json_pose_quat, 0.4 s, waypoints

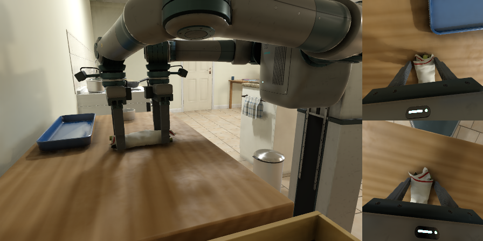R 535 75 22, 0 0 -100, -25 97 0, 82. L 662 110 22, -1 0 -100, 26 -97 0, 78. Base. Camera 539 742 235, -10 -96 -24, -99 11 -2
{"right": {"position": [0.535, 0.075, 0.022], "rotation": [0.002, 0.126, -0.992, 0.000], "gripper": 0.082}, "left": {"position": [0.662, 0.110, 0.022], "rotation": [0.000, -0.992, -0.129, 0.004], "gripper": 0.078}, "base": [0.000, 0.000, 0.000]}

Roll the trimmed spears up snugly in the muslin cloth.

{"right": {"position": [0.536, 0.074, 0.016], "rotation": [0.002, 0.126, -0.992, -0.001]}, "left": {"position": [0.663, 0.110, 0.015], "rotation": [0.000, -0.992, -0.129, 0.003]}}
